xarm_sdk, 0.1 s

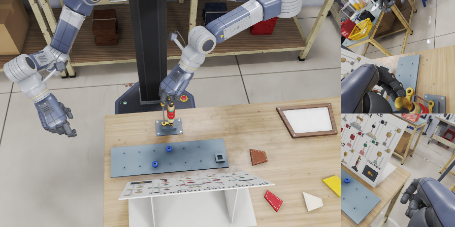R 528 -270 204, -9 33 -94, 97 26 0, 28, tips 16 17 107, 16 76 108, 6 44 74, -10 40 66, -22 39 59. L 441 53 197, 0 1 -100, -60 80 1, 17, tips 16 -30 124, 24 -62 125, 6 -61 125, -10 -41 58, -22 -41 52. Base. Camera 1102 -10 1101, -55 5 -83, 9 100 0
right.set_servo_cartesian([528.5, -270.0, 203.5, 180.0, -20.2, 105.2])
right.set_gripper_position(244)
right.move_thumb(16.1, 17.4, 106.5)
right.move_index(16.3, 76.3, 107.6)
right.move_middle(6.3, 43.6, 74.1)
right.move_ring(-9.9, 39.9, 65.8)
right.move_little(-21.5, 39.2, 59.4)
left.set_servo_cartesian([441.2, 52.6, 197.2, 179.7, 0.2, -143.5])
left.set_gripper_position(146)
left.move_thumb(16.1, -29.9, 123.9)
left.move_index(24.4, -61.6, 125.1)
left.move_middle(6.4, -61.3, 124.8)
left.move_ring(-9.6, -41.0, 57.5)
left.move_little(-21.6, -40.9, 52.1)
base.move(0.0, 0.0, 0.0)

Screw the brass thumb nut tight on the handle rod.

right.set_servo_cartesian([528.4, -269.9, 203.5, 180.0, -20.2, 105.2])
right.move_thumb(16.2, 17.3, 106.6)
right.move_index(16.0, 76.8, 107.3)
right.move_middle(6.3, 43.7, 73.7)
right.move_little(-21.6, 39.2, 59.3)
left.set_servo_cartesian([442.0, 52.3, 197.7, 180.0, -0.4, -161.0])
left.set_gripper_position(13)
left.move_thumb(15.1, -45.0, 118.9)
left.move_index(22.7, -52.7, 122.2)
left.move_middle(5.9, -53.3, 121.8)
left.move_ring(-9.7, -41.8, 56.0)
left.move_little(-21.3, -41.1, 51.3)
base.move(0.0, 0.1, 0.0)
